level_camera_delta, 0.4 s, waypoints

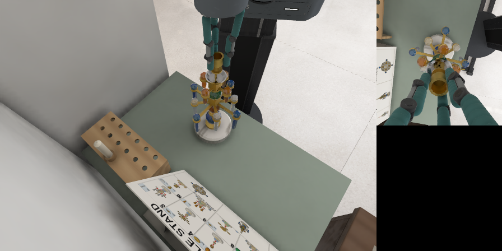R 45 368 397, 0 100 0, -23 0 97, 31. Base. Camera 706, -6 86 50, 100 7 0

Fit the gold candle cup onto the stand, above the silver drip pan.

R500505500500502500498 B500500500
